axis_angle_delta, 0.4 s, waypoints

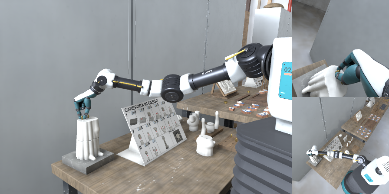R 491 -730 239, 7 -1 -100, 82 -58 6, 0, tips 15 35 124, 16 54 126, 7 45 63, -10 43 56, -22 42 51. Base. Camera 789 347 585, -50 -83 -22, -86 51 1

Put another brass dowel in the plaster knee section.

position: 0.1 0.4 2.7; rotation: -0.02 -0.03 1.00 0.8; gripper: 1.8; thumb: 0.0 -1.2 0.0; index: -0.2 1.6 -0.1; middle: 0.0 0.0 0.6; ring: 0.0 -0.2 0.4; little: 0.0 -0.1 0.4
base: 0.0 0.0 0.0
